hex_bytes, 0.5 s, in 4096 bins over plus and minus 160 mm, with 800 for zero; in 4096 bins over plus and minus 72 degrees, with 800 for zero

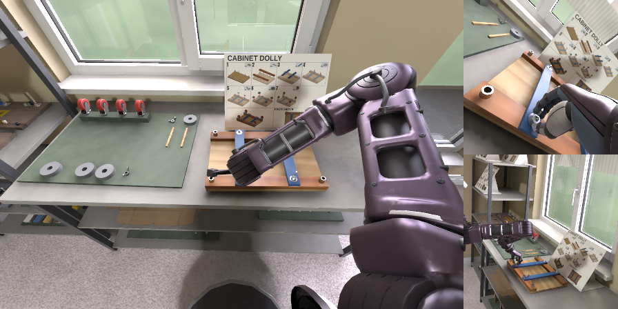R 28 491 338, 0 100 1, 14 -1 99, 9, tips 4 28 103, 20 50 105, 5 50 105, -8 35 50, -18 34 46. Base. Head -15 49. Camera 555, 0 75 66, 100 0 0

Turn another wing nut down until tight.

8047FF7FB7FC807767E6D8008008008008008008008008008017FD8197FF7F7810800800800800800
